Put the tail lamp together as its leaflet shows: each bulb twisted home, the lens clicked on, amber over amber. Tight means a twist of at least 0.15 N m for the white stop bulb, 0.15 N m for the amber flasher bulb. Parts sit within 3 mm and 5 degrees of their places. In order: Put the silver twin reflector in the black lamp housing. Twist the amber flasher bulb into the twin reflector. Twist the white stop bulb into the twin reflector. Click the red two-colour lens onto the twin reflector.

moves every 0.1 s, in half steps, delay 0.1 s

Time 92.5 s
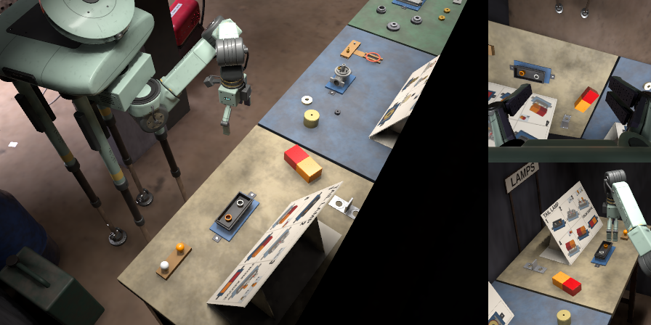C553 R486726469500600500537500593120e473708547

hold
B505500500
B518500500
B534500500
B546500500
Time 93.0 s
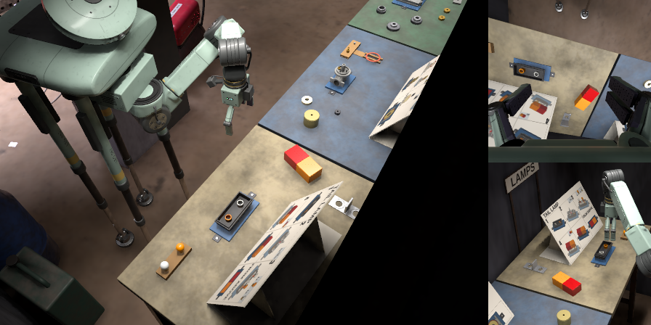C553 R490725467500600500537500593120e475708546

B551500500
B547500501
B538500501
B524500500
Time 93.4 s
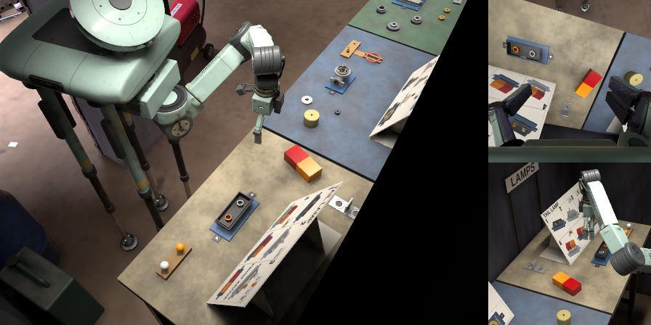C553 R510726459500600500537500593120e495708538

hold
hold
hold
hold
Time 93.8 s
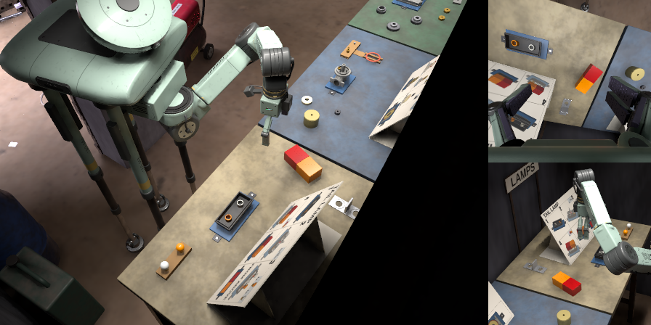C553 R513726458500600500537500593120e501708536

hold
hold
R504502502500496500460
R512506503500492500460
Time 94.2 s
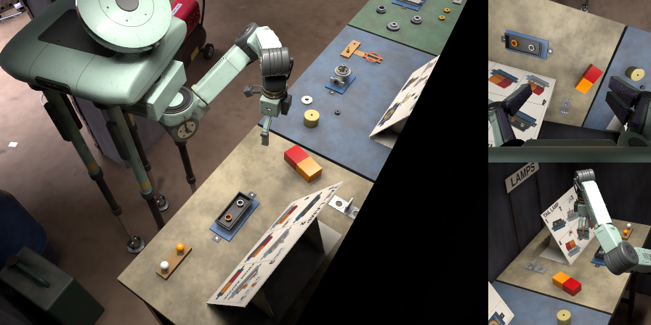C553 R514726458500600500537500593120e500708536

R522508505500488500460
R530512504500484500460
R540520504500478500460
R548524504500472500460
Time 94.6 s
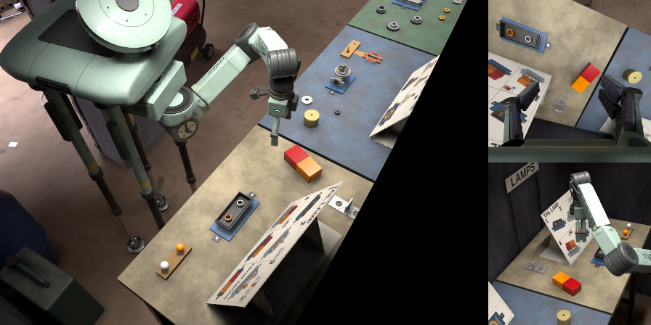C553 R519728459500600500526500596096e501708537

R554526503500468500460
R556528501500468498460
R554530497500468498460
R554530493500468498466
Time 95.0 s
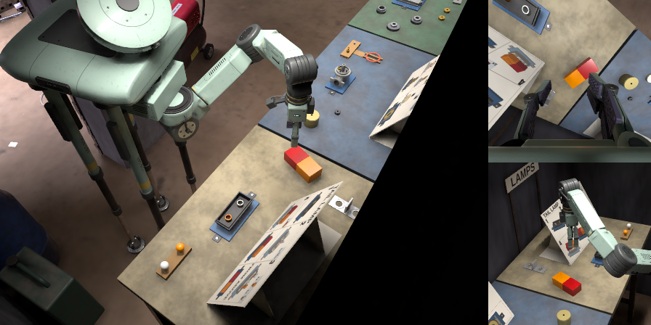C553 R531734459500600500503500600059e502710536

R558534491500468498500e507500486
R559536487500468498500e511500481
R561536487500468500500
R561536485500468500500
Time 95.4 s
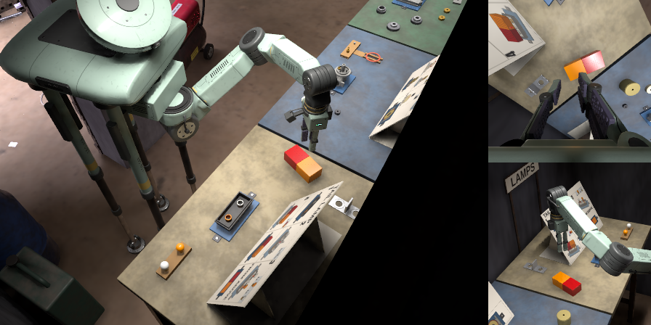C553 R544742457499600500478499598030e504710533

R559538483498468498500
R559542479500468498500
R559544475500468498500
R555542471500470498500
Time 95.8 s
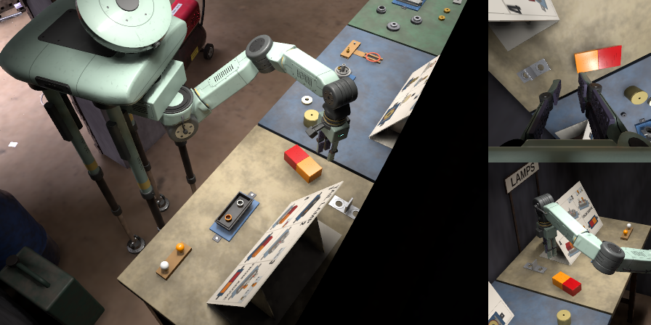C553 R557751453499600501455499589030e509713526

R550540465498472498500
R546540462500474498500
R544542456500474498500
R542542452500476498500
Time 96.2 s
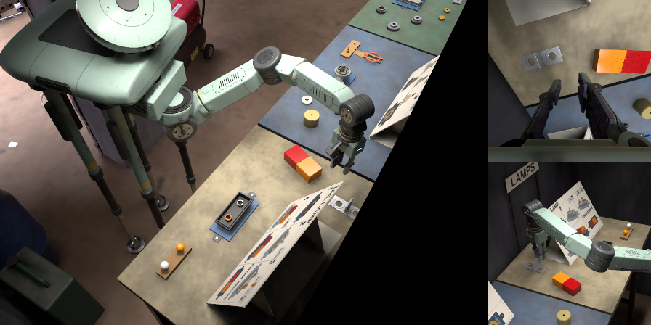C553 R568760446499600501437499578030e514717517

R539538448500478498500
R538534450498480498500
R530530456498482498500
R522524469500486498500
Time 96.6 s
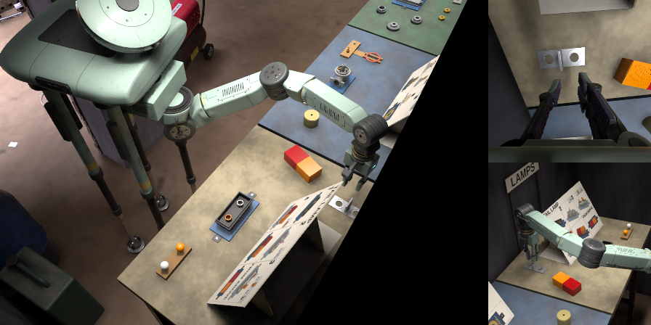C553 R577768435499600500425499566030e519722504

R517518479500492498500
R511510485500496498500
R506506492
R502502498
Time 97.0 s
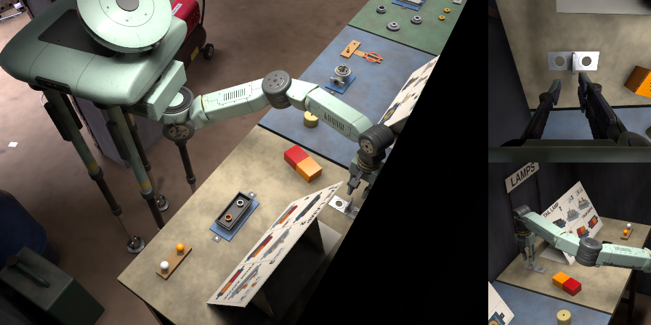C553 R580771431500600500421500562030e520725497

hold
hold
R498502498
R494504494
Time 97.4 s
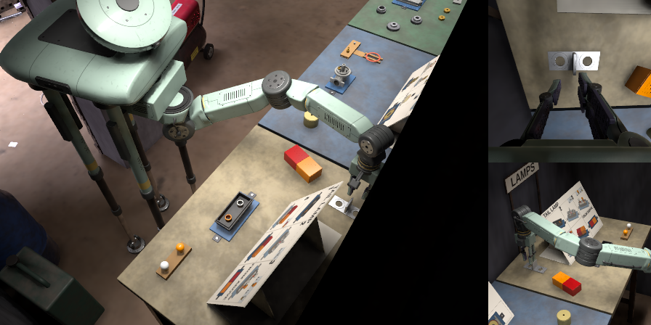C553 R580772431500600500421500562030e520725497

R490510493
R486514491
R484518491
R484520491
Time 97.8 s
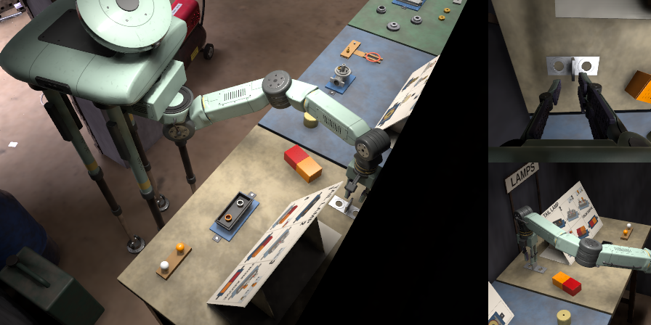C553 R578774429500600500421500562030e520726498

R488524491
R490526493
R492524494
R496522496
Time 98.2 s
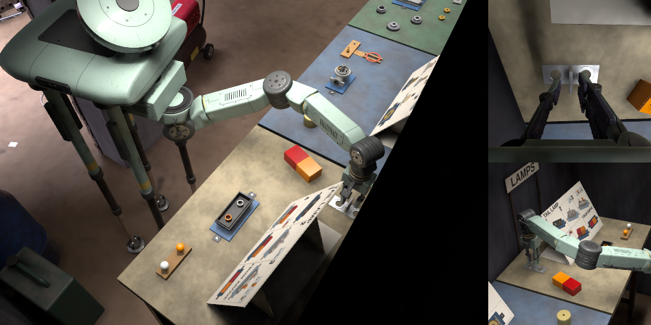C553 R575779428500600500421500562030e521727499

R498518498
R498512500
hold
hold
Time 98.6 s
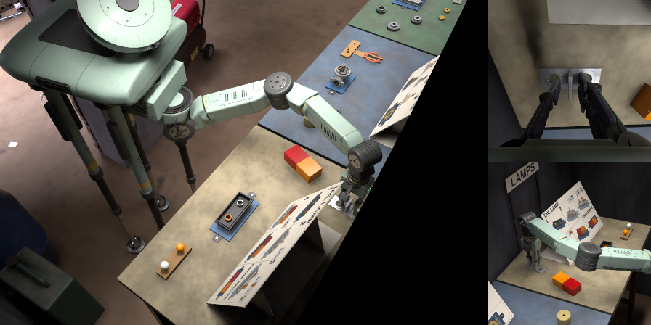C553 R574783427500600500421500562030e522729500

hold
R500500498500498500470
hold
R500500500
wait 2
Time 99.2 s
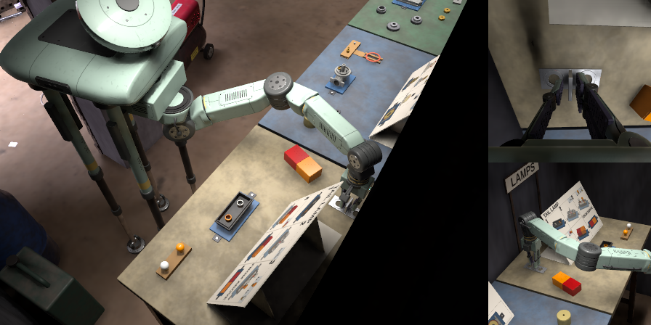C553 R574783427500600500421500561018e522729500

hold
hold
hold
hold
